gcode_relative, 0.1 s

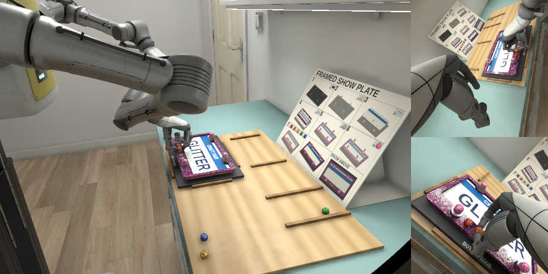R 449 121 45, 1 0 -100, 98 18 1, 4, tips 18 39 122, 18 68 123, 7 49 68, -11 47 60. L 431 387 211, 0 0 -100, -71 71 0, 18, tips 16 -27 122, 17 -75 124, 7 -47 80, -11 -43 72. Base. Camera 364 -862 500, 17 91 -39, 98 -21 -7

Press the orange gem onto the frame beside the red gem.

T1 G91 G1 X0.0 Y0.0 Z0.0 A0.0 B0.0 C0.0 S0.0
T1 M100 (thumb) 1.0 -2.5 1.0
T1 M100 (index) -0.5 2.7 1.1
T2 G91 G1 X0.0 Y0.0 Z0.0 A0.0 B0.0 C0.0 S18.0
